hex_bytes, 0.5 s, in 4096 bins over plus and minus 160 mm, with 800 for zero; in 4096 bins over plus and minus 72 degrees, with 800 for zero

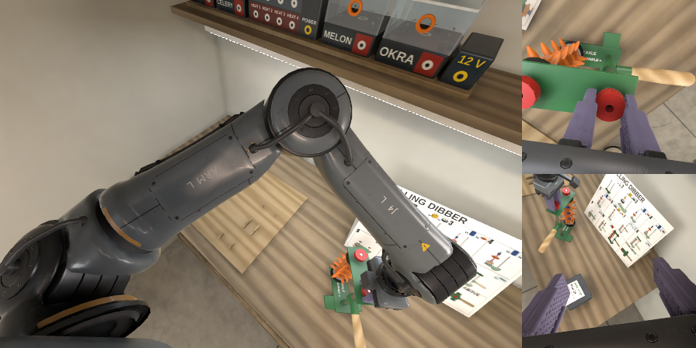R 535 289 -210, -9 69 72, 85 -32 42, 94. L 270 612 100, 0 100 0, -11 0 -99, 29. Base. Camera 842, 0 79 61, 100 0 0

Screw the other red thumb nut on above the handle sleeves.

80080080080080080000080E7E38037FE7FFE78CF6800800800
